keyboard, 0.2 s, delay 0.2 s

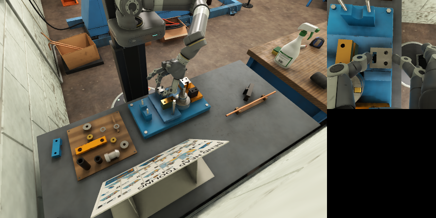R 5 637 592, -51 82 -26, -47 -1 88, 41, tips 0 -33 175, 30 95 176, 0 31 178, -30 95 176. Base. Camera 729, 2 81 59, 100 -2 0

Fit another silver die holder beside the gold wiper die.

> z4 thumb 0 -7 1 middle 0 11 2
